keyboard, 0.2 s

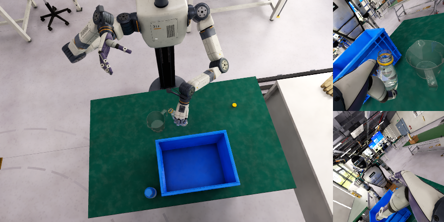R -238 678 524, 75 24 -62, -64 4 -77, 96, tips 15 -12 123, 21 106 124, 4 106 125, -13 107 122, -28 104 102. L 8 1182 450, -6 100 -1, 26 3 96, 47, tips 16 -14 124, 21 -75 126, 4 -79 126, -13 -74 122, -28 -72 109. Camera 1350, -5 92 39, 100 6 0

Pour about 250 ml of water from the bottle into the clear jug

L> a10 r1 s6 k1 e1 l7 x15 thumb -1 0 1
